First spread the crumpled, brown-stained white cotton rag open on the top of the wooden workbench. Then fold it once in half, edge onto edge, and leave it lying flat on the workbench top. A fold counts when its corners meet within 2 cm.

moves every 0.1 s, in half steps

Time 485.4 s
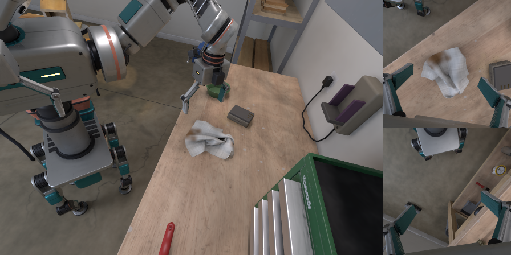C547 R414592326500600500586500552144e339541290 L527613380500600500586500552144e498539459

R500500500500500500491 L500500500500500500484
R520508505508508498500 L510504491499512498500
R550522515517522493477 L525512478500532494466
R588540525530538489500 L540522464499550490500
R619554533541552484486 L550528457499560488474
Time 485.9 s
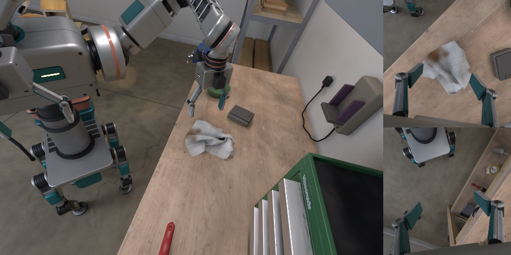C547 R423596328504599510592492539117e344546288 L531615376503600500594497535106e501541457

R637560539549560482500 L552528454498564486500
R644560541551566482485 L552524454498566486480
R647562542553566481500 L550526455496566487500
R649562542552568479485 L552526454496566487479
R651562541554568479500 L552528454496566487500
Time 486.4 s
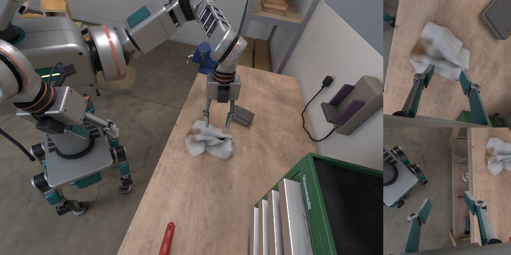C547 R453609337527589537596475489079e358569283 L541621367511599495599488489059e509550452

R651562541554568477485 L551526453498566486479
R650562539554568477500 L551526453498566486500
R650562539552566477485 L551526453498566486481
R650560539552566479500 L552526454496564487500
R650558539552568479485e548630539 L548526457496564487500
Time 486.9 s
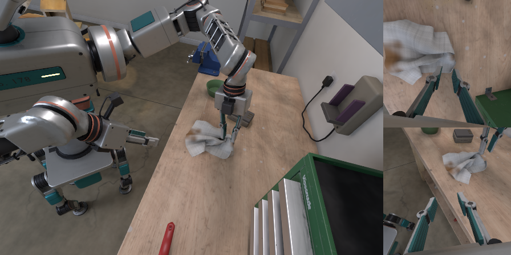C547 R483622344558568546576477439047e368594284 L552626357516598488582480446026e515558446

R649560537552568477500e550628553 L538520466497550488500
R649560537552568477490 L523514479498530492500
R636554535548562478500
R617546532543556482500
R585534522531540485500e534564563
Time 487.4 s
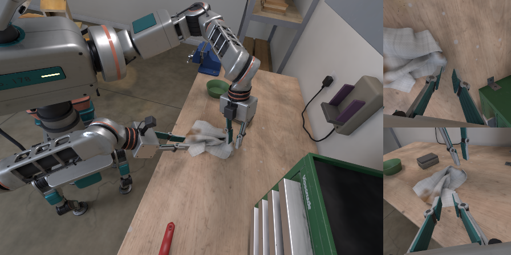C547 R511633351582545534540496408028e379617298 L556628354517597484570476433026e517562444

R549520511e519536538
R520506505507512494500e506514515
R504500501
hold
hold
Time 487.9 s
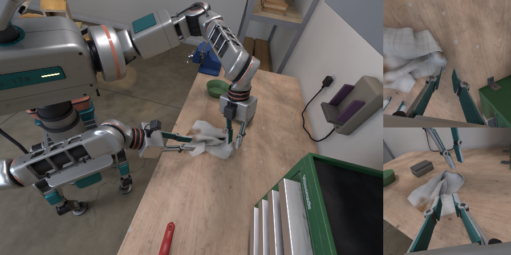C547 R515635352586541530532500405028e381621303 L556628354517597483570476433026e517562445

hold
hold
R502504499 L500502500
R508520500e503498503 L501522498
R513538503e505496505 L501544498
R513552503e505494505 L503554495
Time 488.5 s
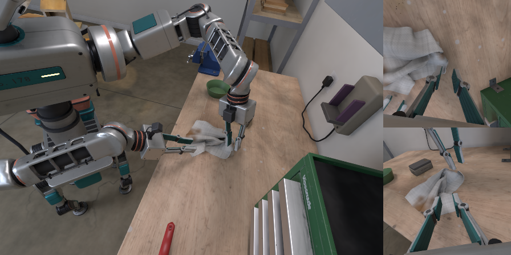C547 R517638353586541530532500405028e382621303 L556632354517597484570476433026e518563444

R511554501e503496503 L505552495
R504546501e501500502 L507546494
R500536500 L507540494
R500524500 L505530496
hold
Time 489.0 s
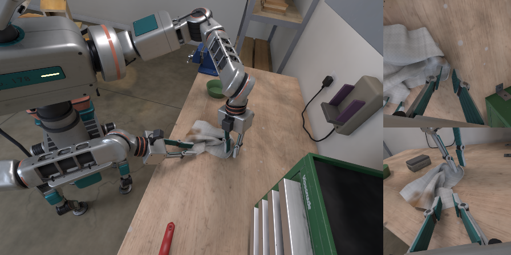C547 R518644353587539530533500405028e382621304 L557641352517597484570476433026e519566443

hold
hold
hold
hold
hold
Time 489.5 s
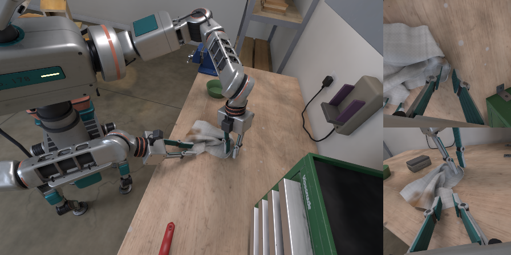C547 R518644353587538530532500405028e382622304 L557641352517597484570476433026e519566442

hold
L504498499
hold
hold
hold
R500522500498500509490 L502500499500500500474
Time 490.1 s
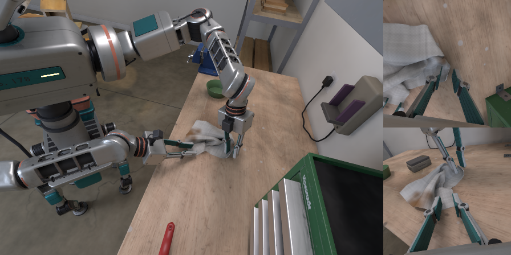C547 R518644353587538530532500405028e382622303 L557641352517597483570476433026e519566442

R500526500499500511490
R499526498497500511490
R501526496498500509491 L502502499
R501526496498500507492
hold
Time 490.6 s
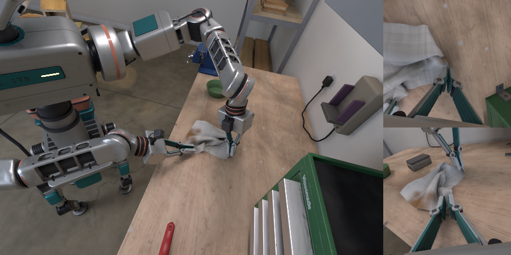C547 R518644353586540530533500406008e382621304 L557641352517597484570476433002e519566442

R499526496498502507495
hold
R499524496
hold
hold
R499524496500500506500
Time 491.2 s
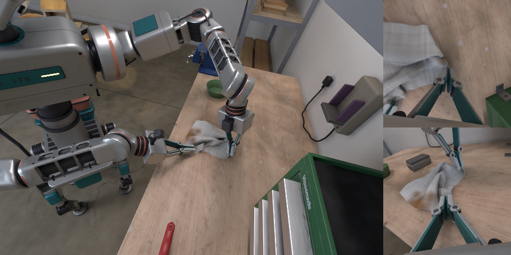C547 R518644353587540530533499406002e382621304 L557641352517597484570476433002e519566442

hold
hold
L502504499
hold
hold
hold
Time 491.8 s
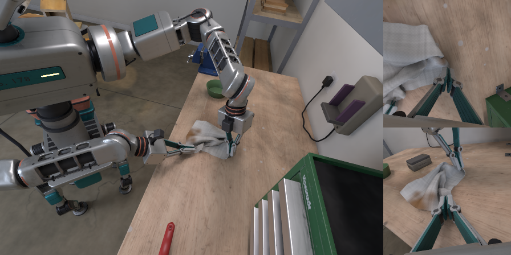C547 R518644353587540530533500406002e382621304 L557641352517597483570476433002e519566442

hold
R499502498 L502480499500504500500
R499476498501500504500 L502456499502506499500
R499440502502500499500 L501424502502510499500e492480502
R498402507502500493500 L499404504504512499500
R493382512502500491500 L496390507505516496500
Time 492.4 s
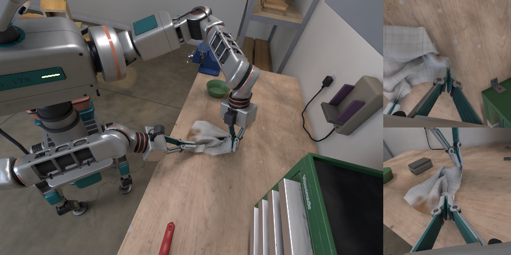C547 R518637353587540530533500406002e383617302 L557631353517597483567476430002e518564443

R492380515504500491500 L495388512507522496500
R487382520504498491500 L494386514509530495500
R483382528506498490500 L493384519513540496500
R477384536504498491500 L492382525515546496500
R474388540504498491500 L493386529515552496500
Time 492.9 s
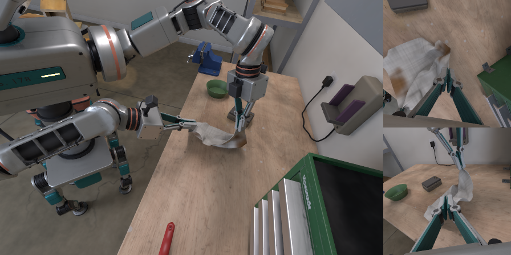C547 R515612358589534532533500406002e383607300 L556607356517598486549479415002e514555443

R469392544504498491500 L492392531515558496500e484470494
R464396549504498491500 L493396533517564495500e485474492
R459402555504498491500 L496404537519570495500
R455412556504496491500 L496412537519572495500
R458430551 L498430532515564496500
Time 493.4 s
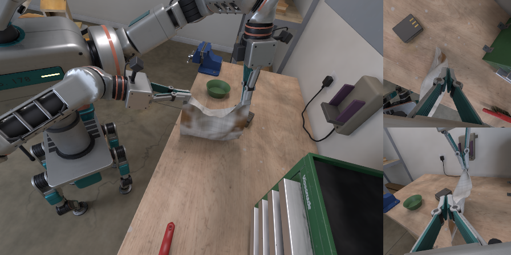C547 R507591368590527533535500406002e383599300 L554585363515598490505489401002e511549442

R466448541503498495500e499474498 L499450525512550497500
R478470527 L500470515508530498500
hold
hold
R500500500500498500500
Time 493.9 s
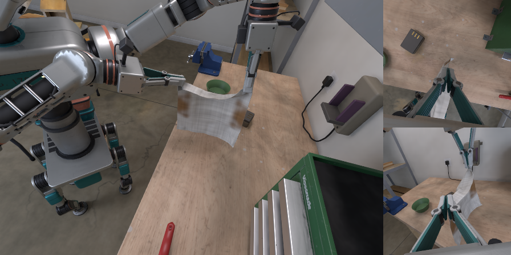C547 R503584374591525534535500406002e383596299 L554579366514599492483494402002e510547441

hold
hold
L500502500
hold
hold
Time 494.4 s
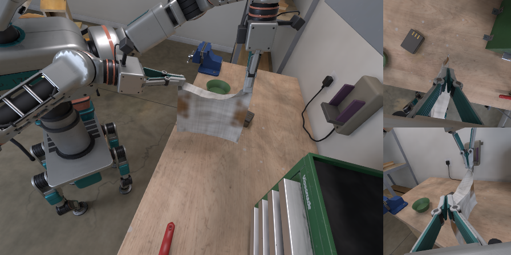C547 R503584373590525535536500407002e383595299 L554579366514599492483494402002e510547441

hold
hold
L498500501
hold
hold
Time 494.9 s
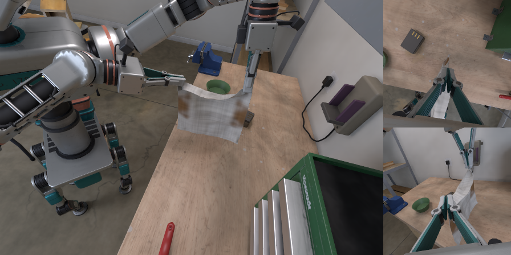C547 R503584373590525535536500407002e383595299 L554579367514599492483494402002e510547441

hold
hold
hold
hold
hold
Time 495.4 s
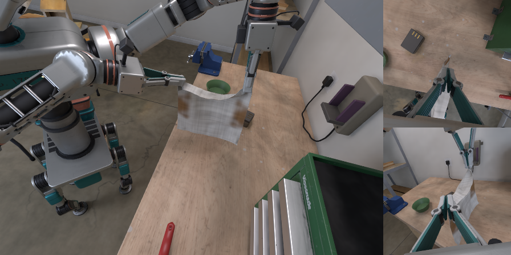C547 R503584373590525535536500407002e383595299 L554579367514599492483494402002e510547441

hold
hold
hold
hold
hold
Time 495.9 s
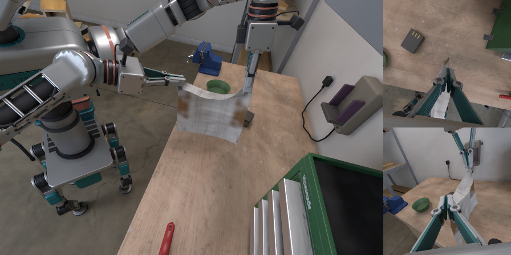C547 R503584373590525535536500407002e383596299 L554579367514599492483494402002e510547441

hold
hold
hold
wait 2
R498518494499502498500 L509526493
R498538484501504498500 L514550484502502499500
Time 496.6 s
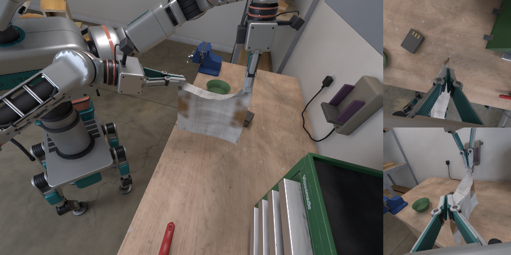C547 R503584373590525535536500407002e383596299 L554579366514599492483494402002e510547441

R493556458501510502500 L515570458501502498500
R490562434498514507500 L508574431500500494500
R485562417497516511500 L494570412500500492500
R484564411496516514500 L486568406502500491500
R484570411496516514500 L485574409502500491500
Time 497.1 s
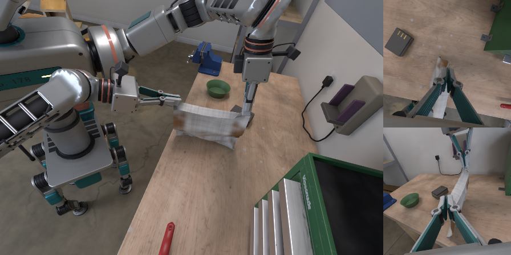C547 R500596361592529527528500404002e377602293 L555593354517598494483497402002e513551433

R486576413497516513500 L487582410502500491500
R486580419497516513500 L485586415500500492500e511522443
R486582421497516513500 L483586417500500492500e510524439
R487584423497518513500 L483588417500500494500e507526436
R486584421497518513500 L485588417502500493500
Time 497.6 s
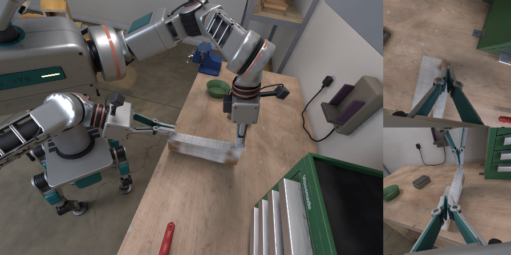C547 R497612344591537515517500401002e370607287 L552610336523597495483499401002e514554420

R486582421497516513500e471516479 L485588415502500493500
R488582418498516515500 L485584417504500493500
R486580419498516515500e482508488 L485584417504500493500e494538412
R486582419500518515500 L485584415504500493500e494550410
R485580417499518513500 L485586415504500493500e489552408
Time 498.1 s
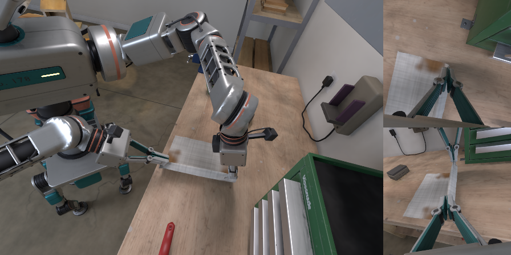C547 R495629328589546504505500400002e364611283 L549628319527596499484504401002e513560401

R488578418499516513500 L485582417504500493500e487562410
R489564430499514511500 L485570425504502493500e494580425
R491552444499512511500 L490556441e505600443
R495536466 L497538466501500496500e510582468
R497518482
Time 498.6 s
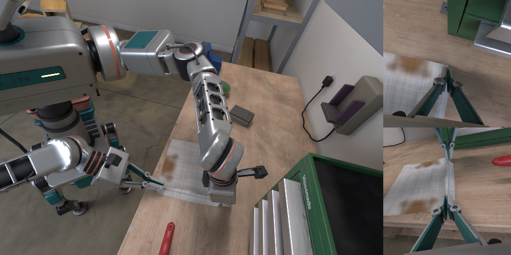C547 R493642314585553496496500400002e361615281 L546642304530595502483507402002e512576386

hold
hold
L500502500
hold
hold
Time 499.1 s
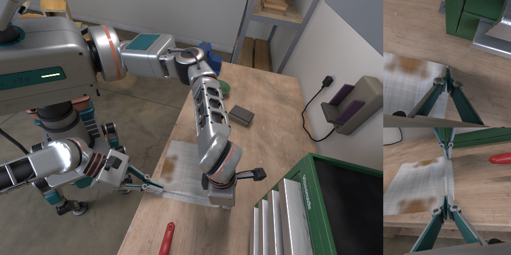C547 R492643313585553496495500400002e361615281 L546643304531595502484507402002e512579386

hold
hold
R500504500
R500508500 L500502500500500500514
L500502500500500500510
R499508498500500500515 L500504500
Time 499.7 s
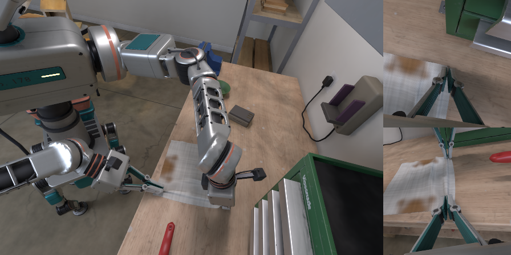C547 R492644313585553496495500400002e361616281 L546643304531595502484507402012e512579386

R499504496500500500513 L499504498
R497504490500500500524 L498502494e499510496
R497506488 L498500486496500501500e501516496
R498506486500502500521 L497500480490500503500e504514501
R498506486 L494500472488500503500e501506502
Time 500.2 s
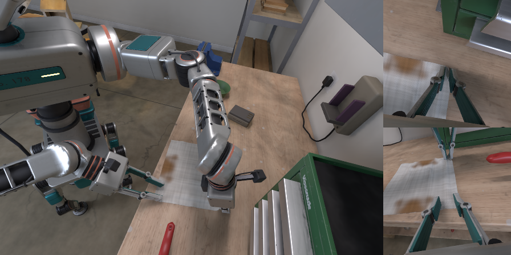C547 R492644312585552495495500400035e359616281 L546643302530595499484504401012e512581386

R498506486501500502500 L496500470486500502500
L495498468488500501500
R498502492501500502500 L495496474490500501500e501510498
R499480498 L498478486
R502456506501502502497 L501456502496500501503
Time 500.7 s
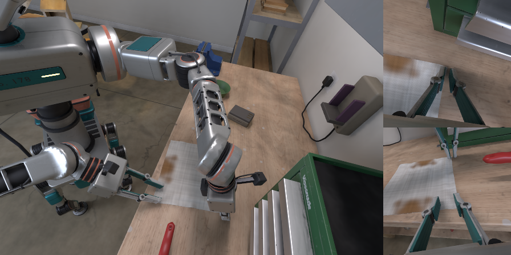C547 R492643310585553496495500400036e359616280 L545642297529595493484497401012e512582385

R505436532499506504500 L505438526499500502500
R506432565500510508493 L508434552501502502507
R508452597501514512500e570428543 L514454581504502505500
R511472613502518514497e580408557 L518476601505504505504e532472591
R510488609502518514500e577396561 L517492614506502507500e533478603
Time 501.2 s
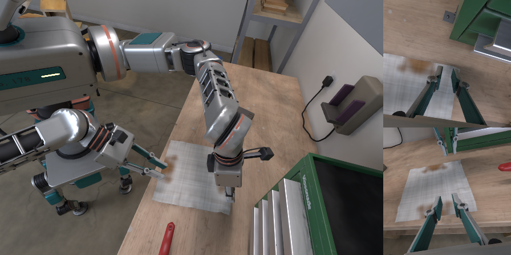C547 R493632326581558490487501401026e368603285 L547632310527596493483498402023e516576396

R507490592501516510500e565406561 L518496616506502507503
R503496557500510508500 L514498602505502509500
R502500529 L512500582
L508502552504502505500
hold
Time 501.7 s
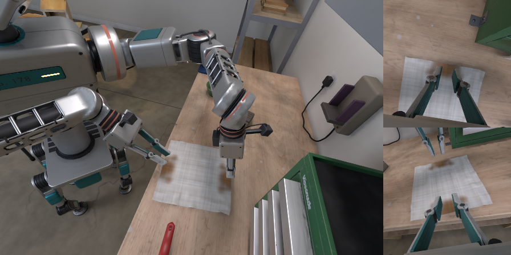C547 R494632335577562485481500402026e377591293 L550631328523597495481499402026e521574414

L500500508
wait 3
R500500500
hold
L499498498
hold
hold
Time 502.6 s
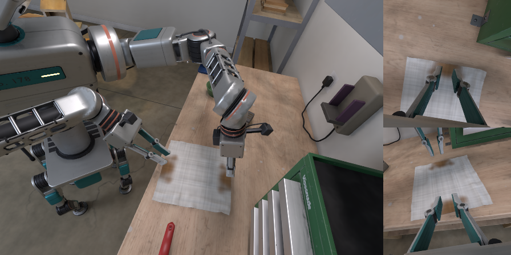C547 R494631336577562485481500402026e377591293 L550631328523597495481500402026e521574414

R504520501500498500500 L497522497500498500500
R509542502500496500500 L495542495500496500500e499498496
R508560500 L493562496e501504496
R506564500 L497564497e501504496
R502554499 L498554501500498500500e501506498
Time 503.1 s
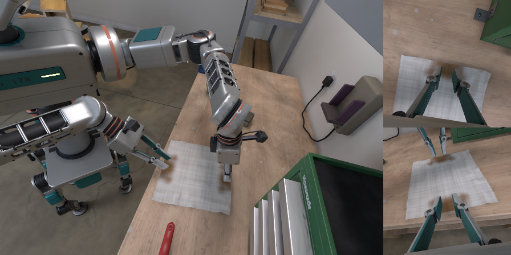C547 R495639335577562486483500402026e377596293 L549639327523597496483500401026e521574414

R501540502 L498542501e499500498
R500526500 L500526500e499500498
hold
hold
hold
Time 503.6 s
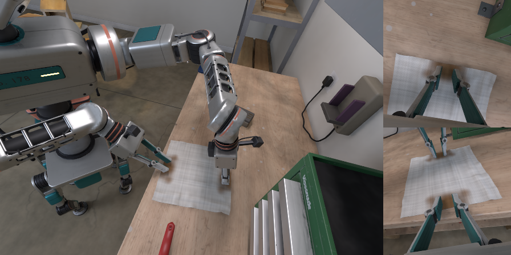C547 R495643336578561486483500401026e377599293 L549643327523597496483500401026e521574413

hold
R499514498501500504490 L502512501500500500490
R499516498501500504490 L503516503501502502490
R499518498501500504490 L503516503501502502490
R499516498501500504492 L503514503501500502492
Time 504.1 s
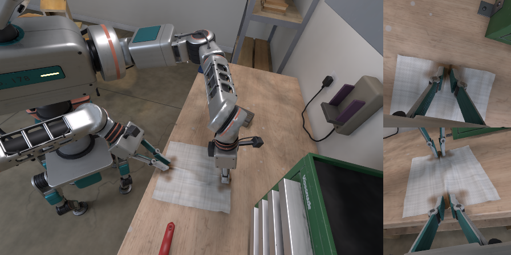C547 R495644336578561487483500401010e377600293 L549644328523597496482500402012e521574413

R499516498501500504493 L502514501502500499492
L502512501502500499495
hold
hold
hold
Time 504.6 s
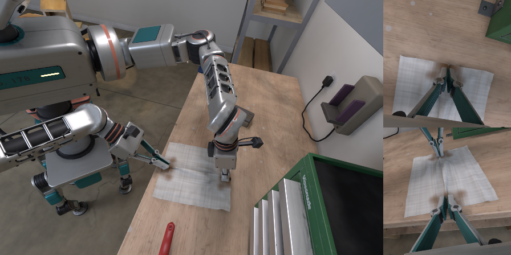C547 R495644336579561487483500401005e377600293 L549644328523597496482500402002e521574413

hold
R501492496 L504488499
R500468494 L503464497
R503436489499502504495 L504430491
R501406483 L500402485
R501396481 L498394480e480458474
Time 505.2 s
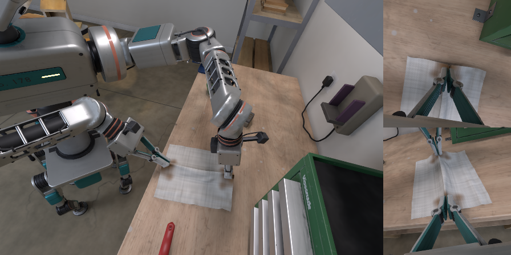C547 R495636334577562486483500402002e377594293 L549635326523597496482500402002e520570412

R501400473 L503400472
R504406463 L504406463
R502406456 L503406458
R501418458 L500418456
R502438462 L501440460
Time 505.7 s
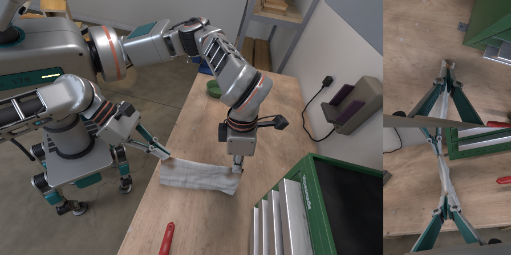C547 R496615327577562486483500402002e374583292 L549615319523597496482500402002e514562403

R503466474 L503468474
R502484485 L503486487
hold
hold
hold
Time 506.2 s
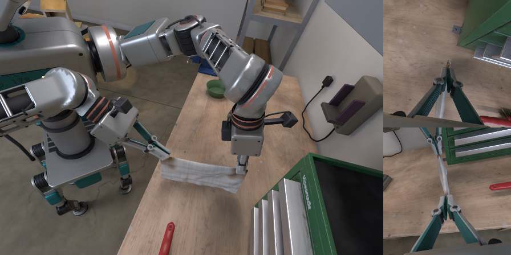C547 R496611324577562486483500402002e373581291 L550610316523597496482501402002e511560398

hold
hold
hold
L501504502
hold
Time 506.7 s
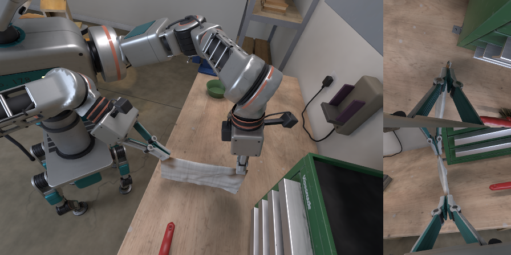C547 R496611324577562486483500402002e373581291 L550610316523597496482501402002e511560399

hold
hold
hold
hold
hold
